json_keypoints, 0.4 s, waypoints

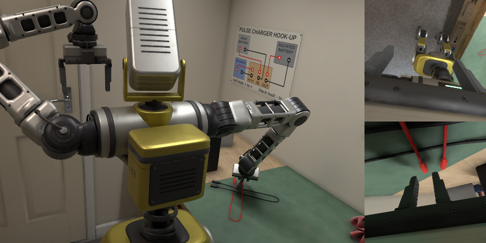R 275 -563 41, 53 -45 -72, 64 77 0, 26. L 231 131 517, 0 0 -100, 0 -100 0, 110. Base. Camera -643 282 754, 82 -45 -35, -45 -89 7
{"right": {"points": [211.1, -509.6, 127.5, 260.3, -580.9, 41.3, 290.1, -545.3, 41.4]}, "left": {"points": [230.6, 130.8, 636.8, 230.6, 65.8, 516.8, 230.6, 195.8, 516.8]}, "base": [0.0, 0.0, 0.000]}

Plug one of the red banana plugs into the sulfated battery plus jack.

{"right": {"points": [223.4, -519.3, 103.3, 272.1, -590.4, 16.7, 301.9, -554.8, 16.6]}, "base": [0.3, 0.0, 0.000]}
